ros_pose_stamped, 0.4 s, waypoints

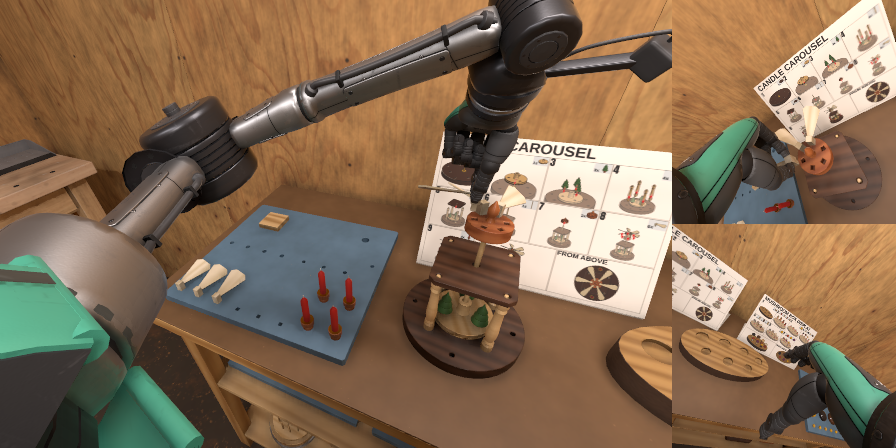R 382 -416 332, 25 0 -97, 97 0 25, 96, tips 15 -12 123, 21 106 124, 4 106 125, -13 107 122, -28 104 102. L 516 126 290, -6 1 -100, -93 -35 5, 1, tips 15 -35 124, 16 -57 125, 6 -45 63, -10 -43 56, -22 -41 51. Base. Head 36 32. Camera 109 52 508, 64 50 -58, 59 -80 -5
right_pose: {position: {x: 0.3822, y: -0.4159, z: 0.3322}, orientation: {x: 0.700, y: 0.702, z: 0.089, w: 0.092}}
right_gripper: {position: 0.0960}
right_thumb: {thumb_x: 0.0150, thumb_y: -0.0120, thumb_z: 0.1231}
right_index: {index_x: 0.0211, index_y: 0.1056, index_z: 0.1242}
right_middle: {middle_x: 0.0040, middle_y: 0.1062, middle_z: 0.1253}
right_ring: {ring_x: -0.0125, ring_y: 0.1067, ring_z: 0.1216}
right_little: {little_x: -0.0281, little_y: 0.1044, little_z: 0.1022}
left_pose: {position: {x: 0.5164, y: 0.1262, z: 0.2904}, orientation: {x: 0.821, y: -0.570, z: -0.030, w: 0.012}}
left_gripper: {position: 0.0008}
left_thumb: {thumb_x: 0.0151, thumb_y: -0.0355, thumb_z: 0.1241}
left_index: {index_x: 0.0159, index_y: -0.0573, index_z: 0.1255}
left_middle: {middle_x: 0.0065, middle_y: -0.0452, middle_z: 0.0632}
left_ring: {ring_x: -0.0099, ring_y: -0.0431, ring_z: 0.0561}
left_little: {little_x: -0.0219, little_y: -0.0414, little_z: 0.0506}
base: {forward: 0.0000, left: 0.0000, turn_left: 0.000}
head: {pan: 0.636, tilt: 0.557}

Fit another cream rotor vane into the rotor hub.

right_pose: {position: {x: 0.3819, y: -0.4151, z: 0.3321}, orientation: {x: 0.700, y: 0.702, z: 0.089, w: 0.092}}
left_pose: {position: {x: 0.5194, y: 0.1203, z: 0.2859}, orientation: {x: 0.826, y: -0.563, z: -0.031, w: 0.012}}
left_gripper: {position: 0.0005}
left_thumb: {thumb_x: 0.0169, thumb_y: -0.0473, thumb_z: 0.1201}
left_index: {index_x: 0.0179, index_y: -0.0448, index_z: 0.1204}
left_middle: {middle_x: 0.0064, middle_y: -0.0452, middle_z: 0.0631}
left_ring: {ring_x: -0.0100, ring_y: -0.0430, ring_z: 0.0561}
left_little: {little_x: -0.0212, little_y: -0.0407, little_z: 0.0511}
base: {forward: 0.0000, left: 0.0001, turn_left: 0.000}
